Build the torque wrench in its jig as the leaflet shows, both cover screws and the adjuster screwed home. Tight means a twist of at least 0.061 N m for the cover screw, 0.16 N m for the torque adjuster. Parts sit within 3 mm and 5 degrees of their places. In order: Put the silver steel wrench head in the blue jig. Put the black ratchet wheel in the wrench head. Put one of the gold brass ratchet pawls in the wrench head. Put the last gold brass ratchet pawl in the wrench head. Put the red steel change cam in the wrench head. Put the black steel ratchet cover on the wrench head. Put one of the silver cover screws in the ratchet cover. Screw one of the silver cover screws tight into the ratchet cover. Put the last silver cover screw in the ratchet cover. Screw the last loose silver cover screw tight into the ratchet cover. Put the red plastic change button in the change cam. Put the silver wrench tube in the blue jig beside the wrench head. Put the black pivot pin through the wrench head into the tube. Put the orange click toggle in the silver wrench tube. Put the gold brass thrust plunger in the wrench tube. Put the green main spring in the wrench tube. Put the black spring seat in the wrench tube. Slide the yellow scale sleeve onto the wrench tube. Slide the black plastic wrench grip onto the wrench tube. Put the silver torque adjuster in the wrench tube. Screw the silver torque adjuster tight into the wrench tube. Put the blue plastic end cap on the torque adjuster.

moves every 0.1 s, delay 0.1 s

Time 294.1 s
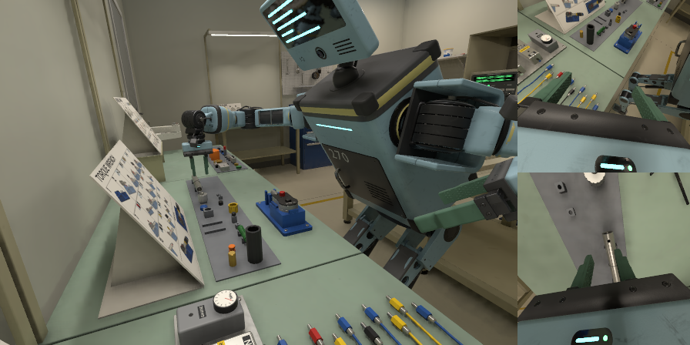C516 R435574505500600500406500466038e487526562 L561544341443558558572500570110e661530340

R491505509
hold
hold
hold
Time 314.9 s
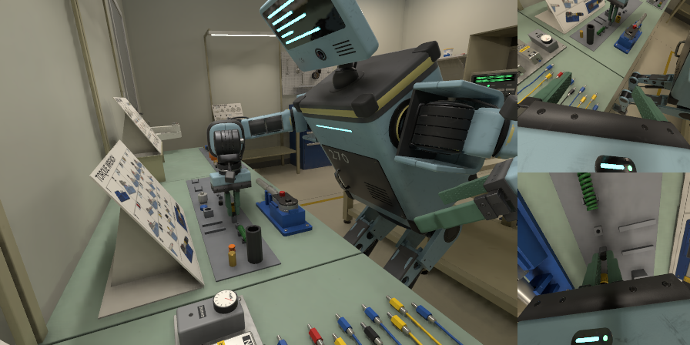C516 R475585432500600500406500465012e470533509 L561544341443558558572500570110e660531340

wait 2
R500498500
R500495500
R500493500
R500491500
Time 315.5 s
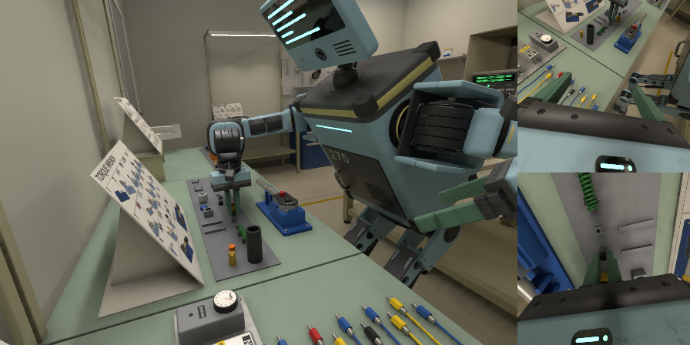C516 R475583432500600500406500465012e470532509 L561544341443558558572500570110e660531340

R500486500
R500484500
R500487500
R500490500
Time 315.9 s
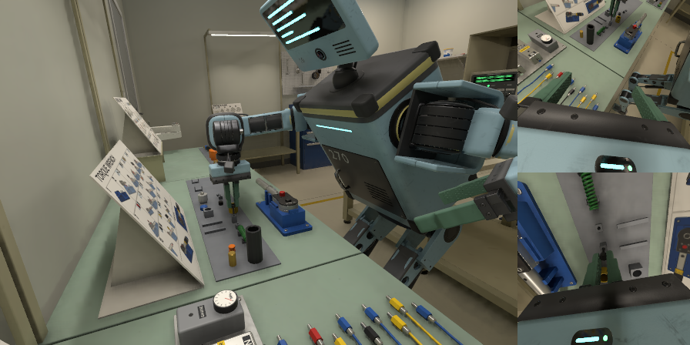C516 R475578432500600500406500465012e470530509 L561544341443558558572500570110e660531340

R501487500
R504482501
R511480504
R518482508e500488505
